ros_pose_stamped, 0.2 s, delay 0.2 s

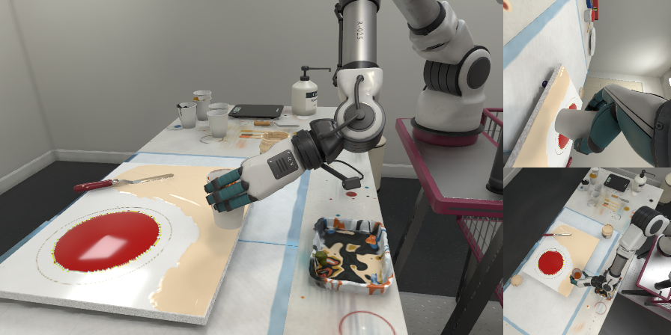R 738 395 920, 76 -37 -54, 45 89 3, 53, tips 16 12 124, 21 79 125, 4 81 125, -13 82 122. Camera 587 928 1230, 19 -89 -42, -98 -19 -4
pose: {position: {x: 0.7380, y: 0.3954, z: 0.9203}, orientation: {x: 0.212, y: 0.851, z: -0.098, w: 0.470}}
gripper: {position: 0.0530}
thumb: {thumb_x: 0.0157, thumb_y: 0.0121, thumb_z: 0.1241}
index: {index_x: 0.0205, index_y: 0.0788, index_z: 0.1251}
middle: {middle_x: 0.0039, middle_y: 0.0815, middle_z: 0.1252}
ring: {ring_x: -0.0126, ring_y: 0.0822, ring_z: 0.1218}

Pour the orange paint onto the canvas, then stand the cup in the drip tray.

pose: {position: {x: 0.6382, y: 0.3675, z: 0.9121}, orientation: {x: 0.249, y: 0.830, z: -0.143, w: 0.479}}
gripper: {position: 0.0385}
thumb: {thumb_x: 0.0159, thumb_y: 0.0253, thumb_z: 0.1225}
index: {index_x: 0.0203, index_y: 0.0714, index_z: 0.1243}
middle: {middle_x: 0.0041, middle_y: 0.0768, middle_z: 0.1245}
ring: {ring_x: -0.0126, ring_y: 0.0818, ring_z: 0.1217}
